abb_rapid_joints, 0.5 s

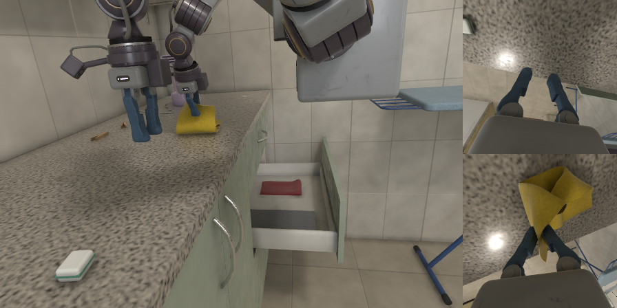R joints 137 -4 46 106 52 -38 7, 350 -97 969, 0 -27 -96, 1 -96 27, 3. L joints 152 52 43 130 73 -30 -22, 297 269 1015, 0 0 -100, 0 -100 0, 25. Torso joints 471. Base. Camera 72 664 1115, 23 -92 -33, -97 -21 -9
T_ROB_R: MoveAbsJ [137.2,-4.2,46.1,105.7,52.3,-38.1,6.7], vmax, fine, tool0;
T_ROB_R: g_MoveTo 3.0;
T_ROB_L: MoveAbsJ [152.4,51.7,42.9,130.2,73.1,-30.2,-22.1], vmax, fine, tool0;
T_ROB_L: g_MoveTo 25.2;
Set_torso [471.2];
Set_base [0.0,0.0,0.0];

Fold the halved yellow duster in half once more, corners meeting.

T_ROB_R: MoveAbsJ [129.6,-19.5,45.9,92.9,53.8,-40.5,10.6], vmax, fine, tool0;
T_ROB_R: g_MoveTo 4.9;
T_ROB_L: MoveAbsJ [152.4,51.7,42.9,130.2,73.1,-30.2,-22.2], vmax, fine, tool0;
Set_base [0.1,0.0,0.0];
